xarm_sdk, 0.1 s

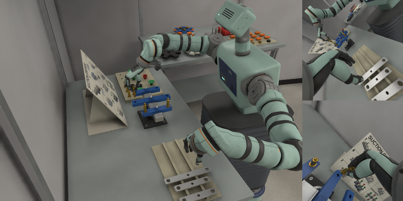R 589 18 177, 0 0 -100, 99 12 0, 6, tips 12 30 105, 17 50 106, 4 48 106. L 440 421 143, 0 0 -100, -13 99 0, 44, tips 13 -11 105, 17 -67 106, 3 -68 105. Base. Camera 656 911 750, -13 -80 -58, -98 18 -3
right.set_servo_cartesian([588.8, 17.8, 177.4, 179.9, 0.2, 96.9])
right.set_gripper_position(68)
right.move_thumb(12.3, 30.0, 104.7)
right.move_index(17.3, 49.7, 105.8)
right.move_middle(4.1, 48.5, 105.7)
left.set_servo_cartesian([439.6, 421.0, 143.3, -180.0, 0.2, -172.8])
left.set_gripper_position(459)
left.move_thumb(13.0, -11.0, 104.8)
left.move_index(17.5, -66.8, 105.6)
left.move_middle(3.0, -67.5, 105.3)
base.move(0.0, 0.0, 0.0)

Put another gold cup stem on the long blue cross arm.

right.set_servo_cartesian([588.7, 17.0, 163.8, 179.8, 0.1, 96.9])
right.set_gripper_position(0)
right.move_thumb(12.9, 36.3, 102.9)
right.move_index(17.0, 46.5, 104.8)
right.move_middle(3.4, 46.3, 104.4)
left.set_servo_cartesian([439.3, 420.7, 143.5, -180.0, 0.3, -172.8])
left.set_gripper_position(464)
left.move_thumb(13.1, -11.0, 104.8)
left.move_index(17.4, -66.5, 105.6)
base.move(0.1, -0.2, 0.0)
